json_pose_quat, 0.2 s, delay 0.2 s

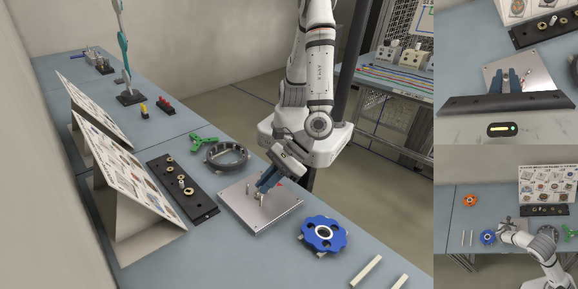R 550 161 96, 61 -35 -71, -50 -87 0, 13. Camera 1033 436 619, -61 -55 -56, -65 76 -4
{"arm": {"position": [0.550, 0.161, 0.096], "rotation": [0.097, 0.893, -0.238, 0.368], "gripper": 0.013}}

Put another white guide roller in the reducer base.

{"arm": {"position": [0.549, 0.161, 0.085], "gripper": 0.000}}
